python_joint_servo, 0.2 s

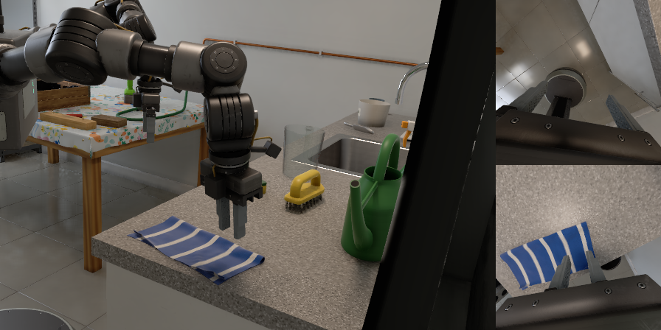R joints 122 51 -148 48 -70 42 -121, 545 -659 80, 14 10 -99, 45 -89 -3, 30. L joints 119 -10 -104 90 -71 28 -169, 452 -70 99, 0 0 -100, 0 -100 0, 110. Torso joints 682. Camera 324 -1377 437, 30 90 -30, 95 -29 9
right.servo_j([2.126, 0.895, -2.585, 0.843, -1.216, 0.733, -2.104])
right.gripper.move(0.030)
left.servo_j([2.075, -0.176, -1.814, 1.568, -1.233, 0.496, -2.944])
left.gripper.move(0.110)
torso.move(0.682)

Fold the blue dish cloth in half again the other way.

right.servo_j([2.005, 0.828, -2.570, 0.627, -1.247, 0.834, -2.319])
left.servo_j([2.075, -0.175, -1.813, 1.570, -1.233, 0.495, -2.942])
